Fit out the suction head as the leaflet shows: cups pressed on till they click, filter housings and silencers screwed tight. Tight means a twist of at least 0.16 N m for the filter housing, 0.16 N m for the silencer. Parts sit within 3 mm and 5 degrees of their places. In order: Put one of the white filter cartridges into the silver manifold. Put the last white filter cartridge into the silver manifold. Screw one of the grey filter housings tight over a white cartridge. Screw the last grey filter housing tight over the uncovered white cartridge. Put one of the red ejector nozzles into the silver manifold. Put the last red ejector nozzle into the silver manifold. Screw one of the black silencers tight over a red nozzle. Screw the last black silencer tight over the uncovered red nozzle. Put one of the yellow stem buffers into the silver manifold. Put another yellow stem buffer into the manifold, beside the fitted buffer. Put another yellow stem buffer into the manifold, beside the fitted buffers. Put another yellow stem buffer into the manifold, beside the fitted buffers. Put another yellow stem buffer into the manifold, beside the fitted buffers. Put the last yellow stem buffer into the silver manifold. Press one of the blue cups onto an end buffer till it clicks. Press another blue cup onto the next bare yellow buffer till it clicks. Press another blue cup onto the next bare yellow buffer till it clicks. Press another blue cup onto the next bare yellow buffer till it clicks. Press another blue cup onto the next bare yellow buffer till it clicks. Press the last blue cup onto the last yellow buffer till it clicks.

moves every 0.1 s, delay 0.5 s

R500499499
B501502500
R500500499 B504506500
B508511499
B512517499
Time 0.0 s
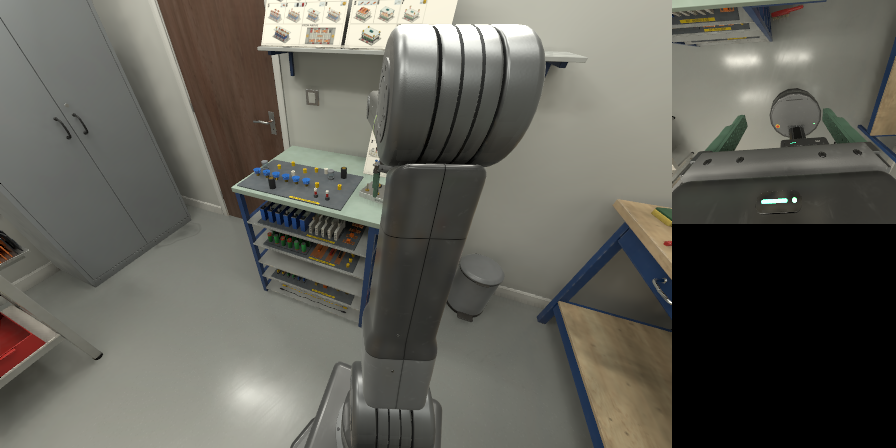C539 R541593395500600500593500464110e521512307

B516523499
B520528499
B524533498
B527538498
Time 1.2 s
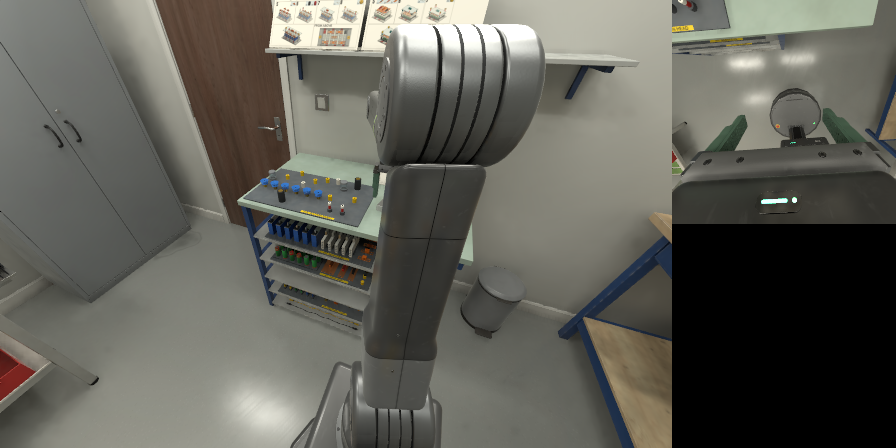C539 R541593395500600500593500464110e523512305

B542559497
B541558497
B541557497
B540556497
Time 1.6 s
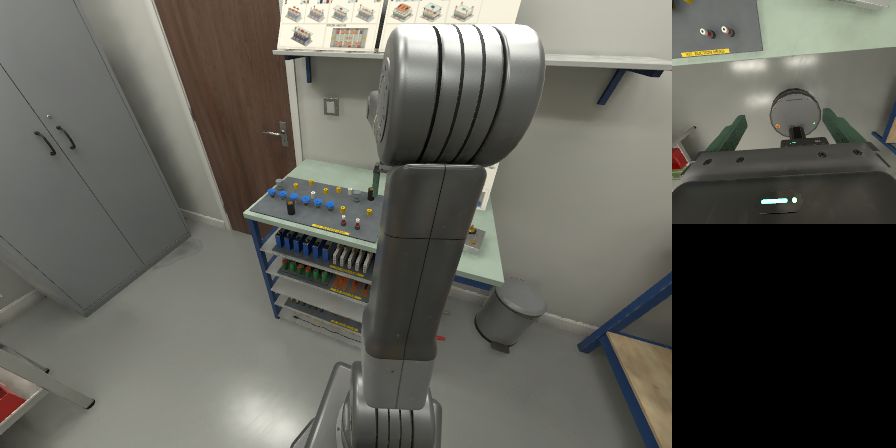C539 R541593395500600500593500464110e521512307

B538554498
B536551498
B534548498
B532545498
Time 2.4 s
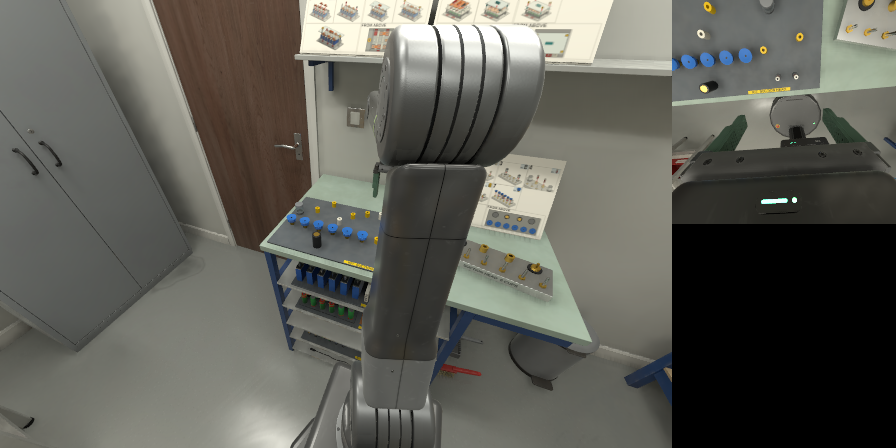C539 R541593395500600500593500464110e523512304

B515521499
B511515499
B507510500
hold
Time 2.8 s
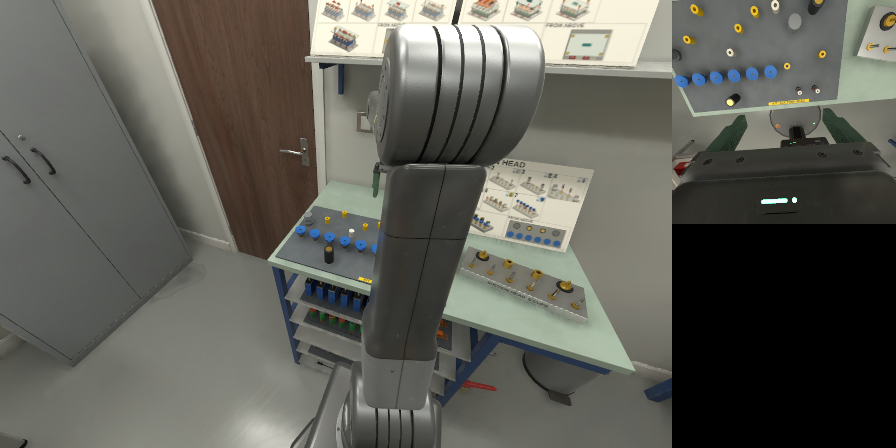C539 R541593395500600500593500464110e523512305

hold
hold
hold
hold
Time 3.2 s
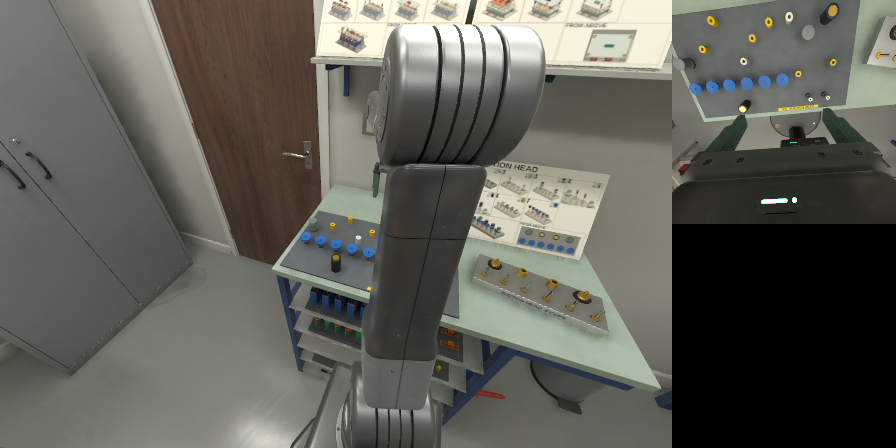C539 R541593395500600500593500464110e522512306

R503500504
R508500511
R515502521
R520505530500500500460
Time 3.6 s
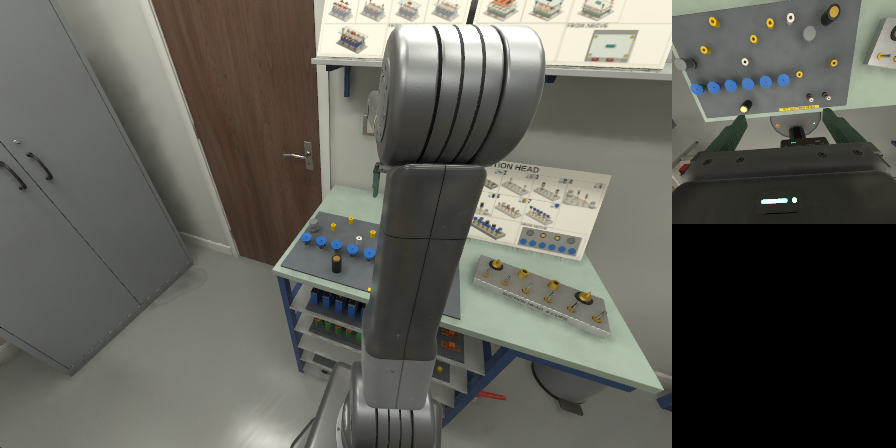C539 R541593395500600500593500464110e521512307

R524510536500500500460
R525515538500500500460
R524522537
R522528534501500500460
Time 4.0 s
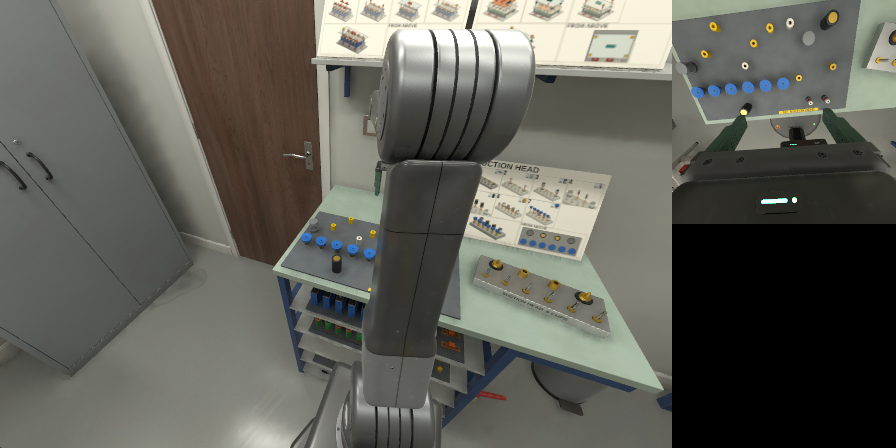C539 R544593399500600500593500464110e522512310

R519533529501499499471
R516538524
R513542519501500500500
R511545515
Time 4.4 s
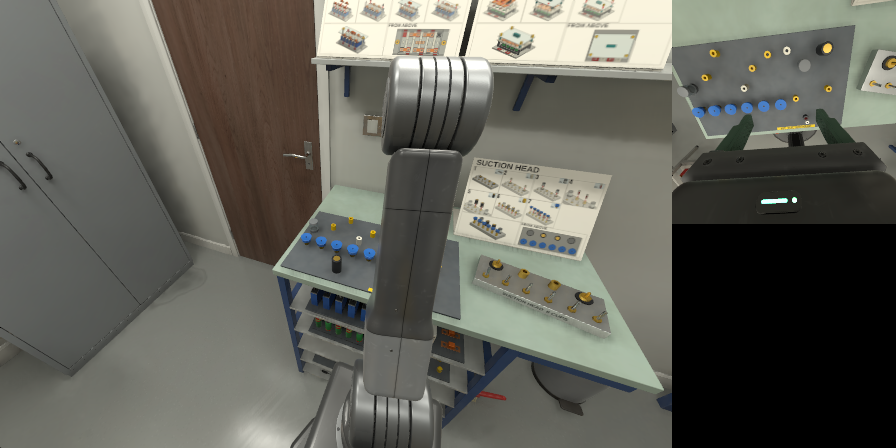C539 R554598414500600499593500464080e526518326

R508547512
R506548509
R504545505
R502542502
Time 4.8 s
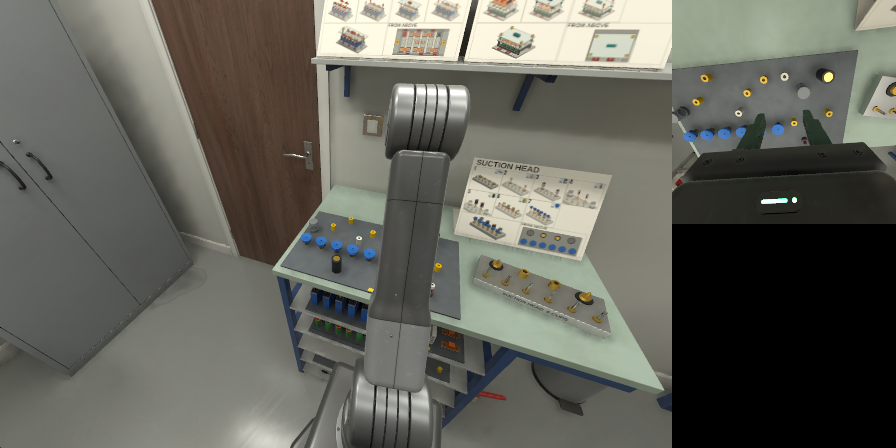C539 R562614427500600499594500465043e530527342

R501534501
R501525500
R500516499
R500510499
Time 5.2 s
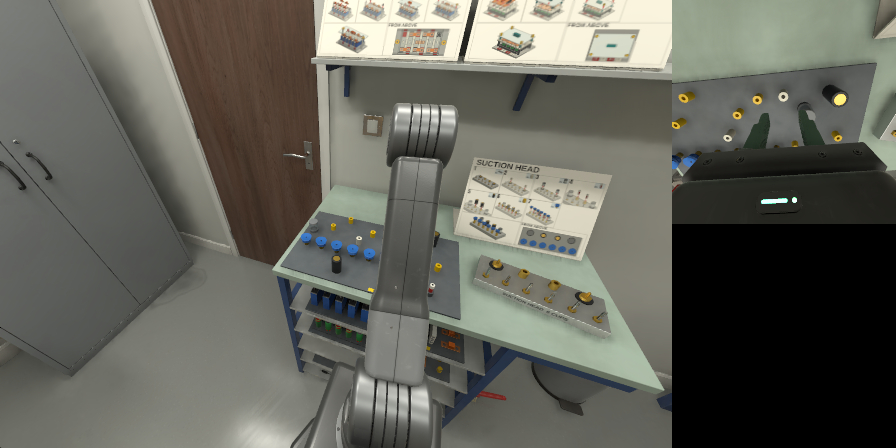C539 R565635432500600499594500465041e533535353

hold
R500500499
hold
hold
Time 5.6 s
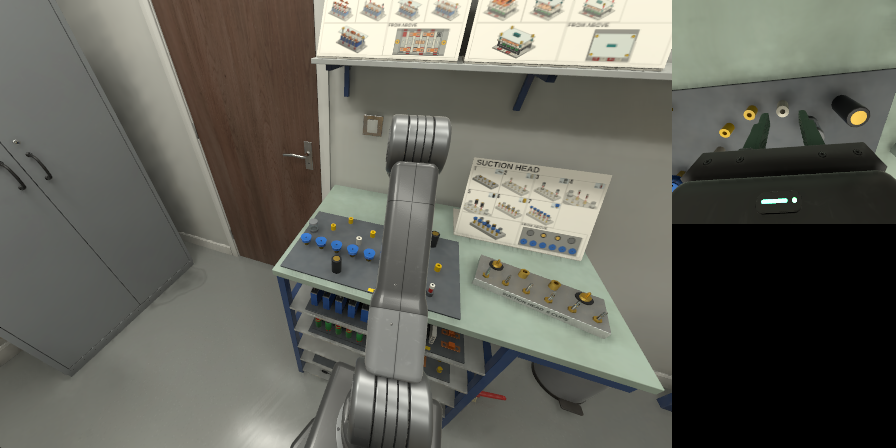C539 R566649433500600500594500465041e535541359

hold
hold
R500499498
R500498498
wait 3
R500503499
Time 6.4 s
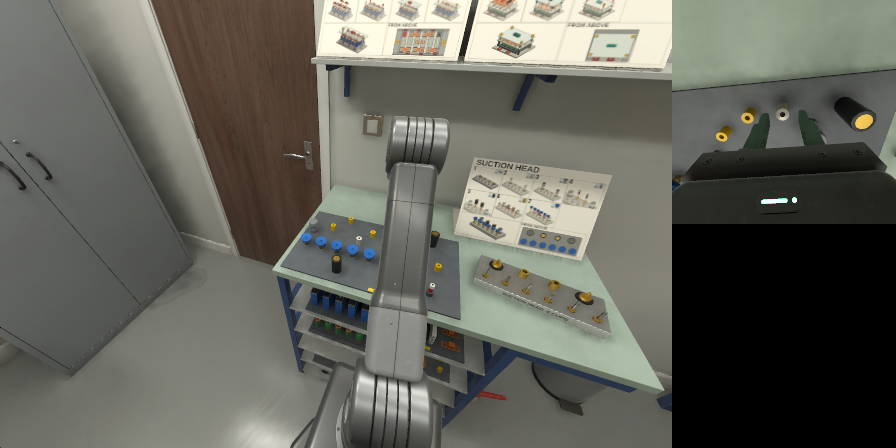C539 R566651433500600500594500465041e535542361

R499508500
R499514500
R499517499
R500514499
R500509499
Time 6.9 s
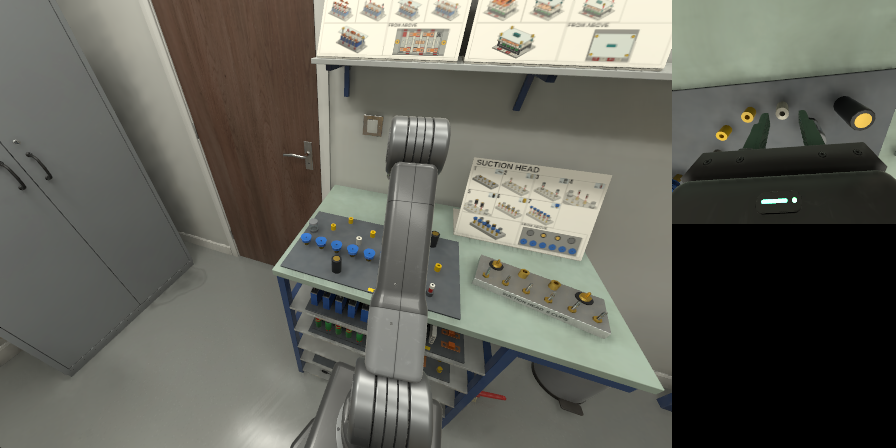C539 R566651432500600500594500465041e535542360

hold
hold
R500499499500500500469
hold
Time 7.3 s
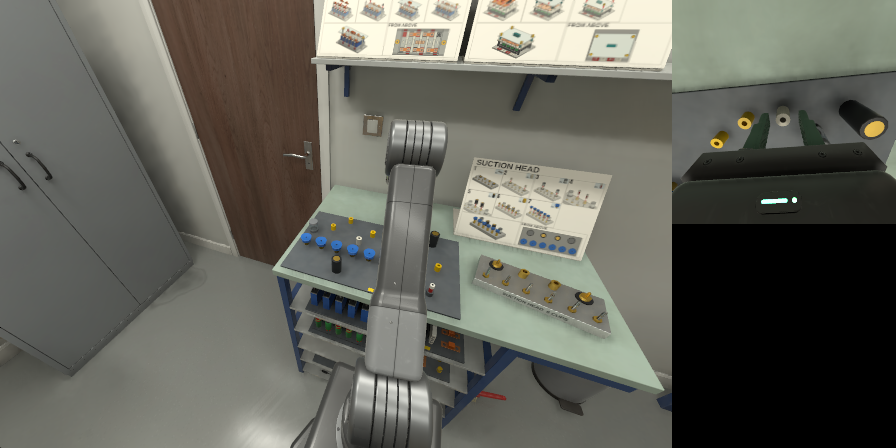C539 R565656433500600500594500465041e535545363

hold
hold
hold
hold
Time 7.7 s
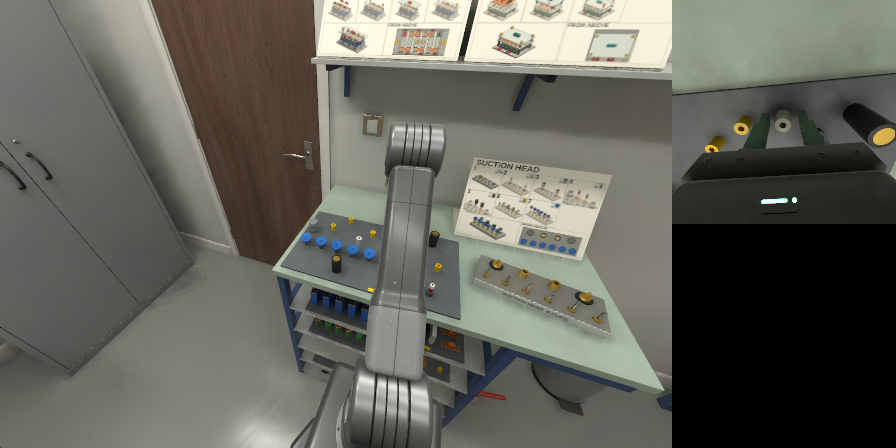C539 R565659433500600500594500465041e536546364

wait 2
R500493499
R502484498
R508472493
R516464488
R527465482
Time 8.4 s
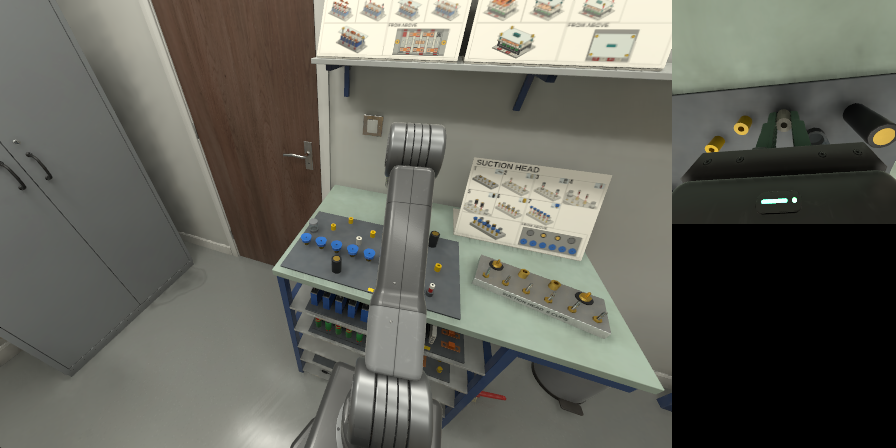C539 R565659433500600500594500465019e536546364

R535471477
R541479473
R543485471
R544491471
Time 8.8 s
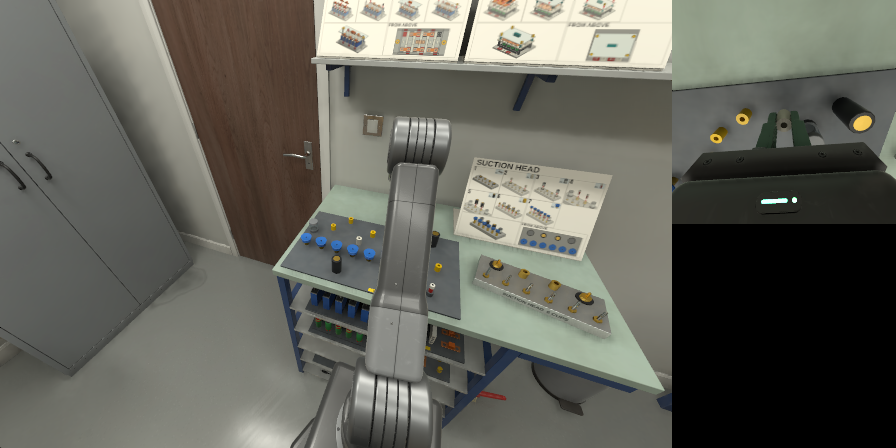C539 R568650431500600500594500465019e536543360

R545494471
R545497470
R545499470
R544499470
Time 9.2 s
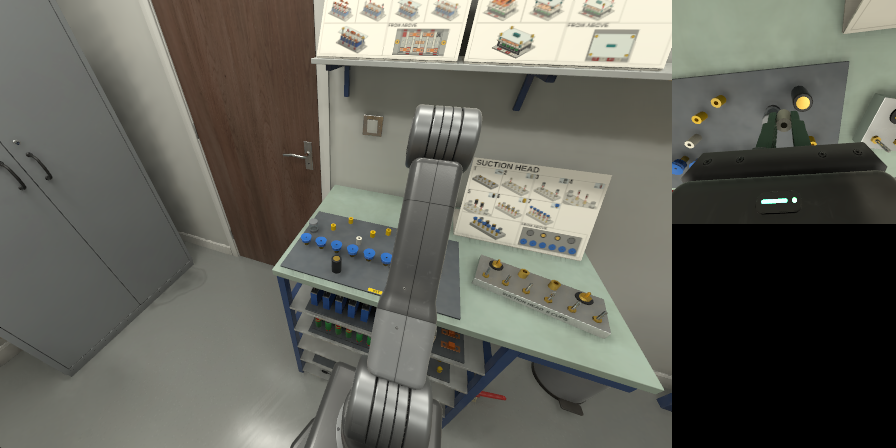C539 R584639421500600500594500465019e542536352

R544499470
R544499471500501499500
R545499471
R544499470
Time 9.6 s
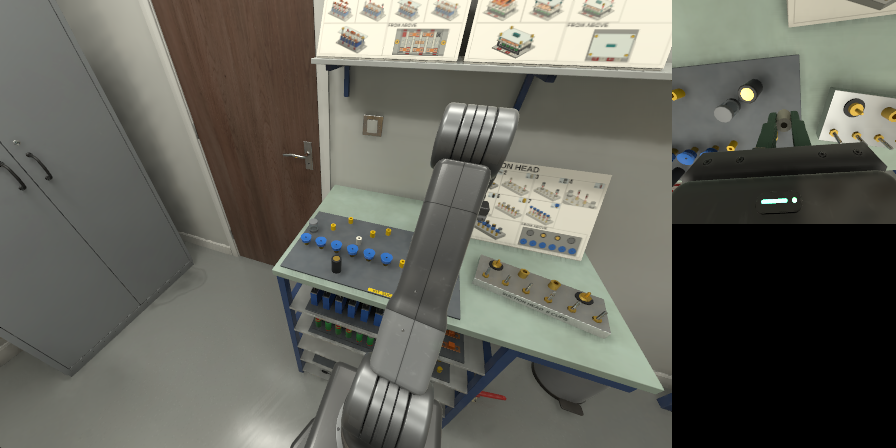C539 R601637410499600500594501465019e551534346

R544500470
R544500471
R544499471
R544499470
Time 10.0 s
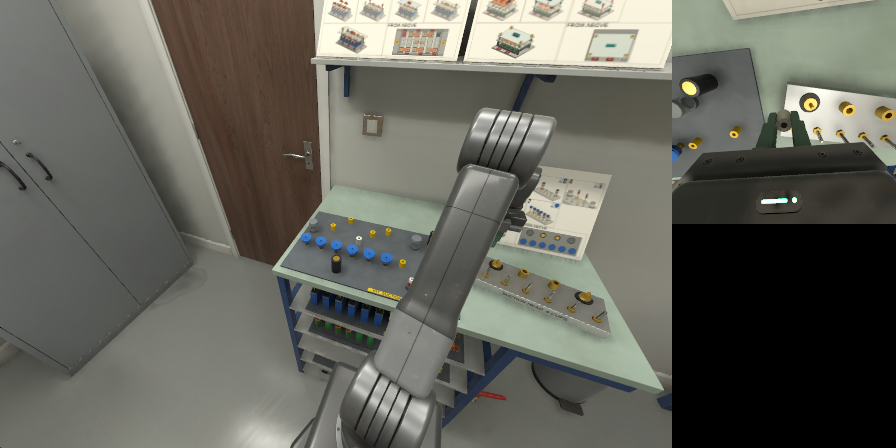C539 R621637398500600500593500464019e561535341

R544500471
R543501471
R543501471
R542503472
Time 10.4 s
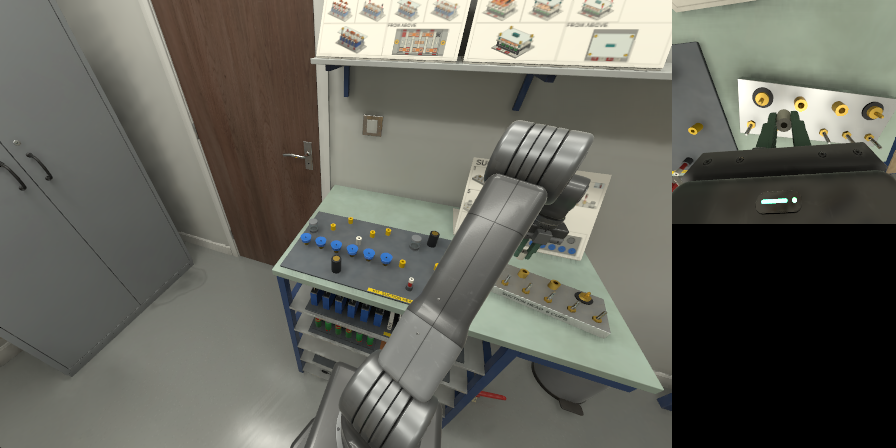C539 R643637383500600500593500464019e571539337

R539505474500501500500
R531506479
R521507484
R511508491
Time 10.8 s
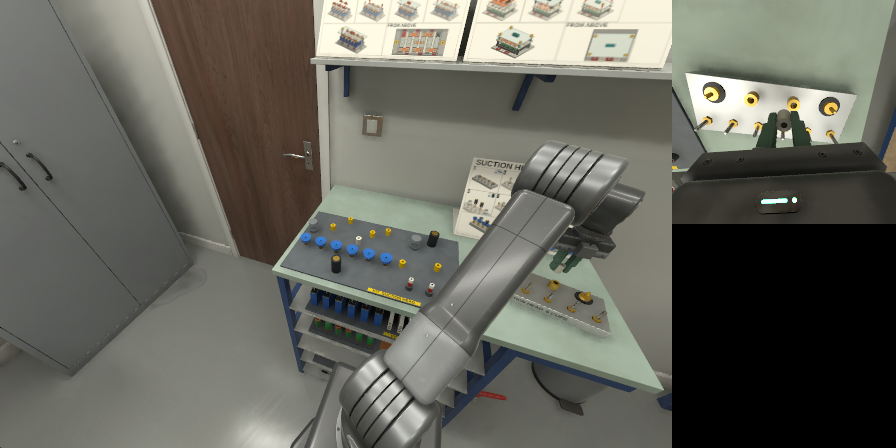C539 R663638371500600500593500464019e583545333

R504507497
R500504499
hold
hold
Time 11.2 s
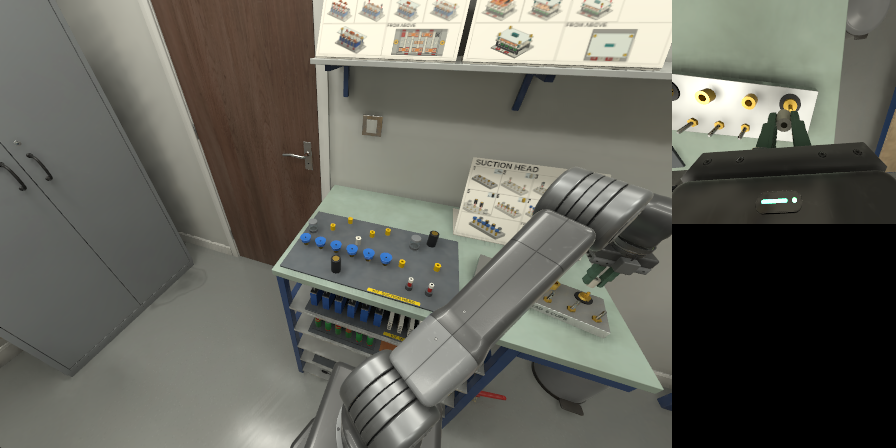C539 R678640361499600500593501463019e594554330

hold
hold
hold
hold
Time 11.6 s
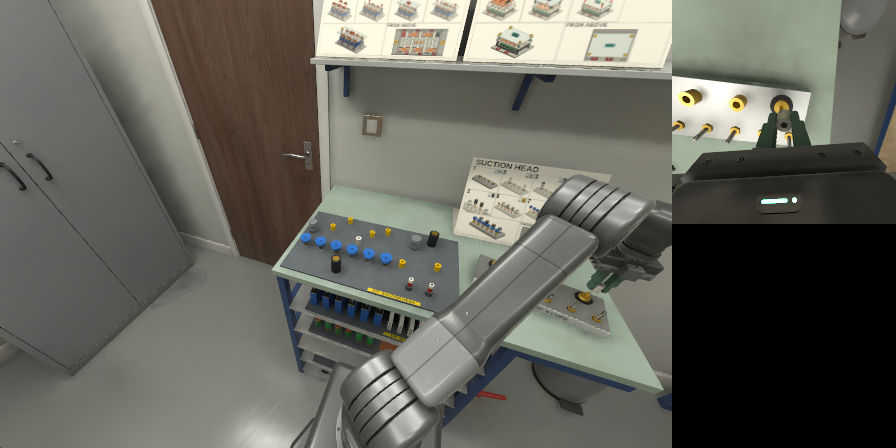C539 R681643359500600500593500463019e597557330

R497499500
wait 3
R497502500
R495506501
R496510501
R498513500
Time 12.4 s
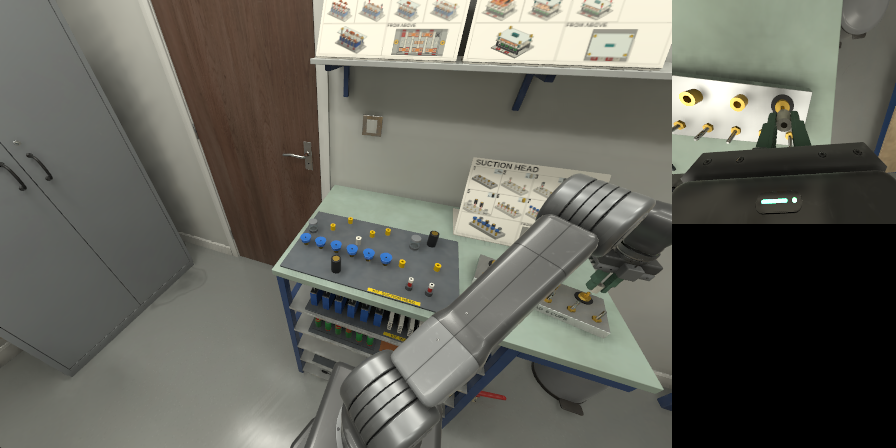C539 R680643359500600500593500463019e597556330

R499513500
R498511500
hold
hold
